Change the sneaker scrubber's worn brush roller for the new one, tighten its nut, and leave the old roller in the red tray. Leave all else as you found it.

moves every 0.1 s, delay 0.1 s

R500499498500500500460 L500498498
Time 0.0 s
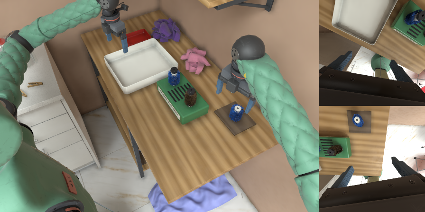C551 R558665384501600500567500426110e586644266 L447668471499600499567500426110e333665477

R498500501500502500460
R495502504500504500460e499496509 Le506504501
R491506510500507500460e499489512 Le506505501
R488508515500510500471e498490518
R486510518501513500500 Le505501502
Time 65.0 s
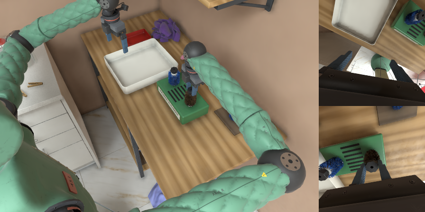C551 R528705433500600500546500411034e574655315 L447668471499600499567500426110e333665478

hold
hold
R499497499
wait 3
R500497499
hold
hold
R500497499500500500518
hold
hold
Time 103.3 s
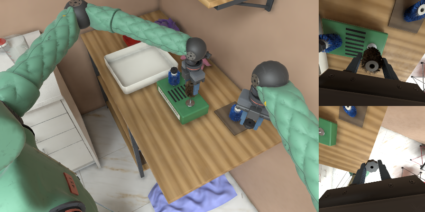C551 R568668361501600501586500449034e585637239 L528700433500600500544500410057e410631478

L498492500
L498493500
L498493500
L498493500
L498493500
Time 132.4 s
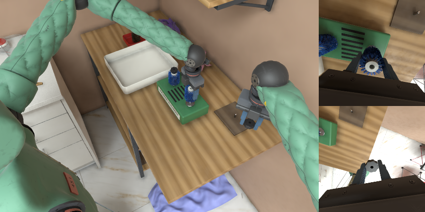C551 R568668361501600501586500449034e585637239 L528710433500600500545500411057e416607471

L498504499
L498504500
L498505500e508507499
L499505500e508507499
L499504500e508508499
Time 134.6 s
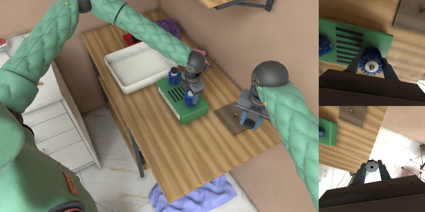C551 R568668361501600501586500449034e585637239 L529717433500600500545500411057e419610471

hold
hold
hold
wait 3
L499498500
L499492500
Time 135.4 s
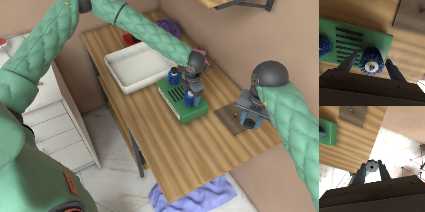C551 R568668361501600501586500449034e585637239 L529717433499600500545500411084e419610471

L498485500
L497477500
L498472499499500500500
L499466500e498490498
L498464502e497487497
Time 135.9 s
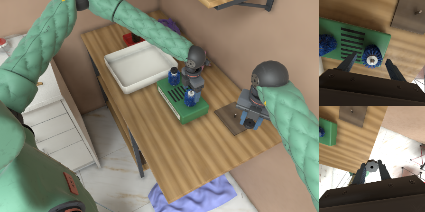C551 R568668361501600501586500449034e585637239 L528709433500600499545500411084e416607471

L490467505e490489500
L481474508e482494504
L476482511e480497505
L477489510
L481493509
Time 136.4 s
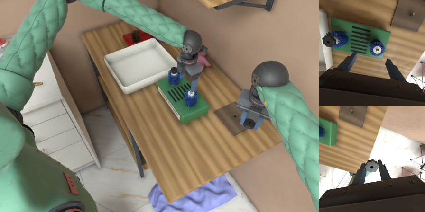C551 R568668361501600501586500449034e585637239 L521694437500600499545499411084e404599473

L486495506
L492497503
hold
hold
hold
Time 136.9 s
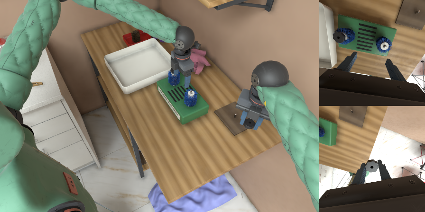C551 R568668361501600501586500449034e585637239 L517692440499600499545499411084e401599473

hold
hold
L497499501
hold
hold
hold
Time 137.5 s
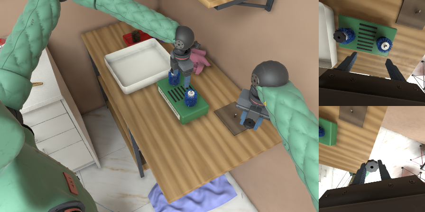C551 R568668361501600501586500449034e585637239 L517693440499600499545499411084e400599474

R496500505500499500500 L492498503
R493502511500498500500 L485497507
R487505519500496500500 L477495512e482501504
R482507524500494500500 L471494515
R478509529500494499500 L466493518
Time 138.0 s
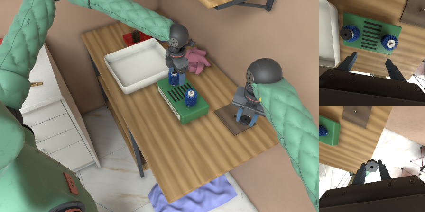C551 R565670367501600501588500453034e586637244 L510692444500600499545499411084e394599475

R477510532500494499500 L464493518
R478510534500493500500 L462492519e465504504
R479511533500493500500 L461493520e464504503
R480513532500493500500 L461493520e463505502
R480514531501493500500 L461495520e463509502
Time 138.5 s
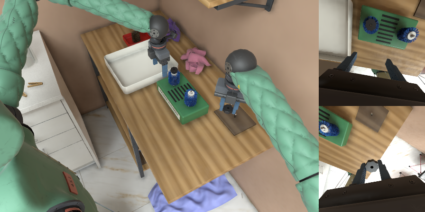C551 R555676384501600500593499464034e587640262 L492689454500600499545499411084e373600478

R481513530501493500500 L462495519e464510501
R481511530500493500500 L463496518e466510500
R480512531500493500500 L463495519501500500500e467509498
R480513531501494500500 L463494519
R481513530501494500500 L466494517
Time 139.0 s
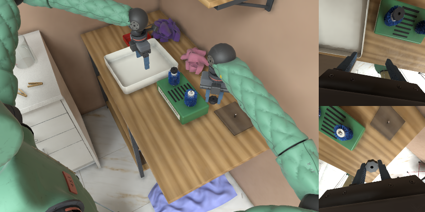C551 R545684402501600500597499476034e585643281 L472687466500600500545499411084e350604478

R481513530500493500500e490507538 L470495514
R482514530500493500500e489507537 L478497509
R483515530501494500500e488510536 L485497506
R483517530501494500500e487512536 L493498502
R483516528500494500500e486511536
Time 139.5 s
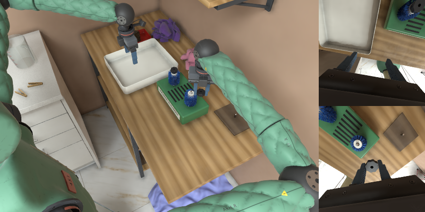C551 R535693421501600500599500489034e579647303 L460686473500600500545500411084e335609476

R485513525500494500500e487510531
R486510522501495500500e487508529
R489508517501496500500
R493504511
R496502505
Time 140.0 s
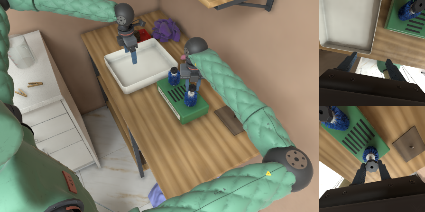C551 R529699432500600501600500497034e575650314 L460686473500600500545500411084e335609476

hold
hold
R500498498
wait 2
L500498498
L501498497
hold
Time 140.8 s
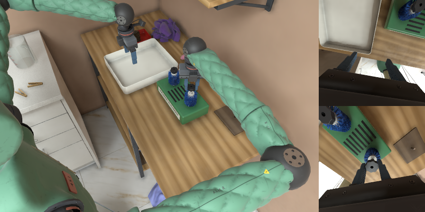C551 R528700433500600501600500496034e574650315 L460686473500600500545500411084e335609476

hold
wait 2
R500499499
R500500499500499500500
R500501499
R500500500
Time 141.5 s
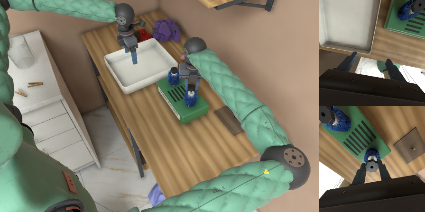C551 R529700433500600501600500497034e574650315 L460686472500600500545500411084e335609476

R500500500
R500500499
R500500498
R500500498
R500501498
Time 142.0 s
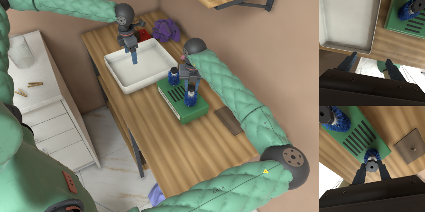C551 R529701433500600501600500497034e574650315 L460686472500600500545500411084e335609476

R500502499
R500501499
R500501499
R499501499
hold
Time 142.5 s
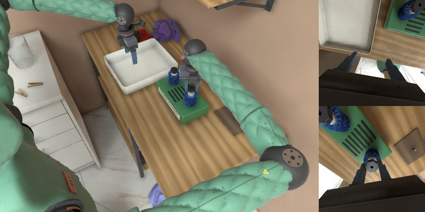C551 R529702433500600501600500497034e574651315 L460686472500600500545500411084e335609476

R499500498
R500500498
R500501499
R500502500
R500498499
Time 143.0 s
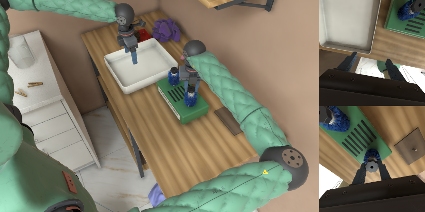C551 R529703433501600501600499497034e574651315 L460686472500600500545500411084e335609476

hold
hold
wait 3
R500499499
R500500499
hold
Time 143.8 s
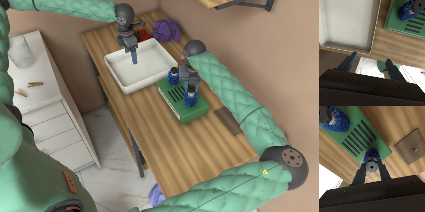C551 R529703433500600500600500497034e574651315 L460686472500600500545500411084e335609476

R499501498
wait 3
R499499499
hold
R499500499
hold
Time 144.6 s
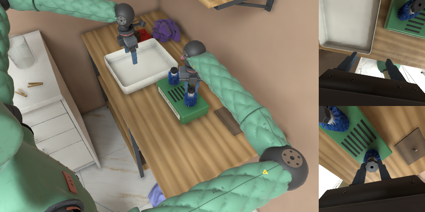C551 R529704433501600500600499497034e574652315 L460686472500600500545500411084e335609476

R499501499
hold
R499500499
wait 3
R499501499
hold
hold
R499501499500500500506
hold
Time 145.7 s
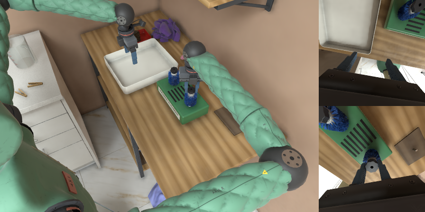C551 R529704433501600500600499497034e574652315 L460686472500600500545500411084e335609476

hold
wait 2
R499501499501500501500
hold
hold
R499501499500503500500
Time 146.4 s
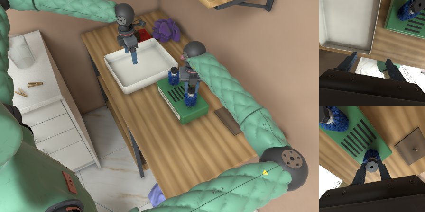C551 R529704433501600501600499497034e574652315 L460686472500600500545500411084e335609476

R499501499500509500500
R499501499500514500500
R499501499500515500500
R499501499501516500500
R499501499501516500500
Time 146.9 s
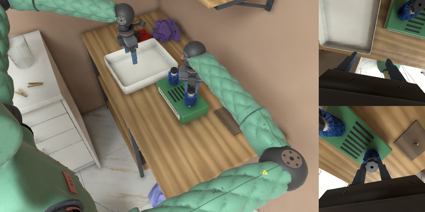C551 R529704433501600500598499478034e574653315 L460686472500600500545500411084e335609476

R500501499500516500500
R499501499500516501500
R499501499500516500500
R499501498500517500500
R499501498501517501500
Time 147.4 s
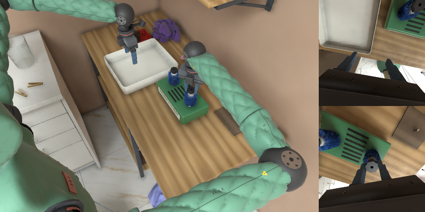C551 R529704433501600500589499454034e574653315 L460686472500600500545500411084e335609476

R499501498500516500500
R499501499500516500500
R499501499500516501500
R499501499500516500500
R500501499501516500500
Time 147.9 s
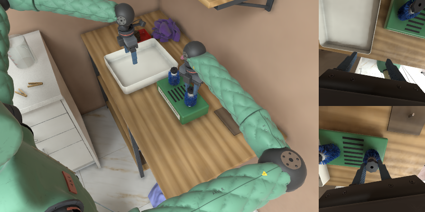C551 R529704433501600500570499428034e574654315 L460686472500600500545500411084e335609476

R500501499501517500500
R500501499500517500500
R499501499500514500500
hold
hold
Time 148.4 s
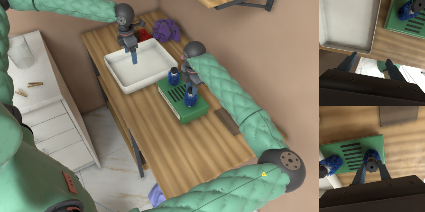C551 R528704433501600500549499413034e574655315 L460686472500600500545500411084e335609476

R499501499501501500500
hold
hold
R500501499500506501500
R499501499500521500500
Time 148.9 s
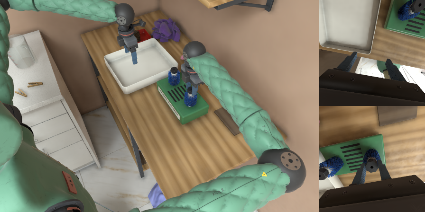C551 R528704433501600500547499412034e574655315 L460686472500600500545500411084e335609476

R499501499500534500500
R499501499501539500500
R499501499501540500500
R499501499500540500500
R499501499501541500500
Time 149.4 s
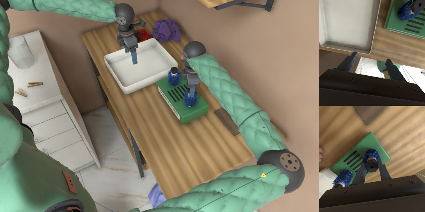C551 R528704433501600499487499401034e574657315 L460686472500600500545500411084e335609476

R499501499501541500500
R500501498501541500500
R499501498501540500500
R499501498500541500500
R499501499500540500500
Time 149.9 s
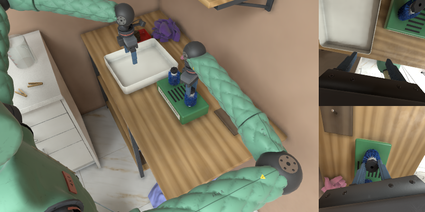C551 R528704433501600499429500430034e573659315 L460686472500600500545500411084e335609476

R499501499501540500500
R499501499501540500500
R499501499500541500500
R499501499500541500500
R499501499501540500500
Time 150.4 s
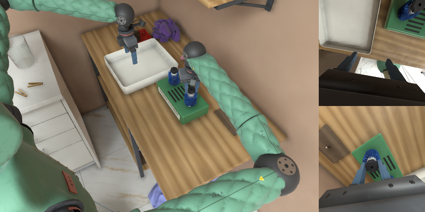C551 R528704433500600499400500495034e573662315 L460686472500600500545500411084e335609476

R499501499501540500500
R499500499500541500500
R499500499500541500500
R499501499501541500500
R499501499501540500500
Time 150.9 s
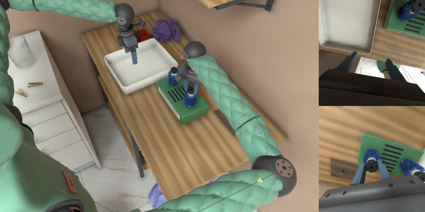C551 R528704433500600499426500567034e572666315 L460686472500600500545500411084e335609476

R499501499500541500500
R499501499500540500500
R499501499501541500500
R499501499500540500500
R499501499500540500500
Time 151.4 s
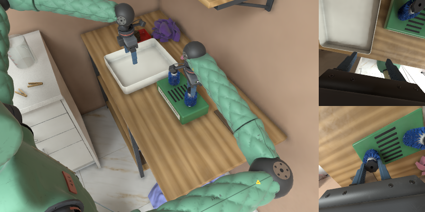C551 R528705433500600500483500599034e571669316 L460686472500600500545500411084e335609476

R499501499501540501500
R499501499501540501500
R499501498501541500500
R499500499500535500500
R499500499500520500500
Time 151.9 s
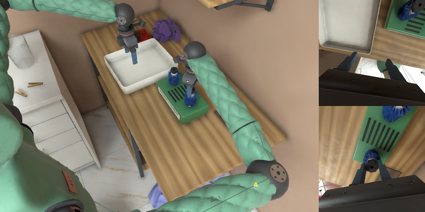C551 R529705433500600501558499581034e570674316 L460686472500600500545500411084e335609476

hold
hold
R500499498500500500518
hold
hold
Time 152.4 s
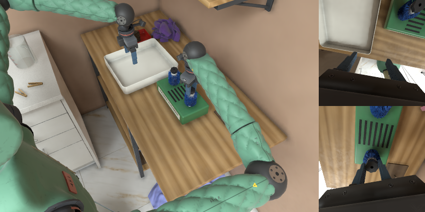C551 R529705433500600500566500575034e570674316 L460686472500600500545500411084e335609476

hold
R500498499
hold
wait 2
R500498498500493500500
R500498498500475500500
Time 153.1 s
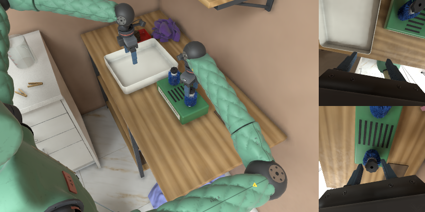C551 R529705433500600500566500575052e570674316 L460686472500600500545500411084e335609476

R500499498500460500500
R500498499500453500500
R500498499500452500500
R500499498500453500500
R500499498501453500500
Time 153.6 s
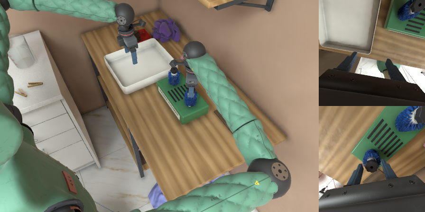C551 R528705433500600500498500600052e571669316 L460686472500600500545500411084e335609476

R501498498500452500500
R500498499500453500500
R500498499500453500500
R500499499500452500500
R500498498500452500500
